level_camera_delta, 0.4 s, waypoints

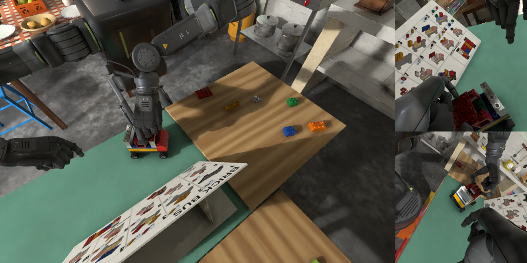R -380 479 216, 0 100 0, 90 0 44, 51, tips 15 1 124, 15 92 125, 6 43 74, -10 40 66, -22 39 59. L -161 491 318, -6 100 0, -2 0 100, 33, tips 16 -14 109, 16 -79 109, 6 -44 67, -10 -41 59, -21 -40 54. Base. Camera 592, 0 84 55, 100 1 0

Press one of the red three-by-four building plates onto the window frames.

R500500500500500500500t500500500i500501500m500500500r500500500l501500499 L500501500500500500499t500501500i500501500m500500500r500500499l500499500 B500500500
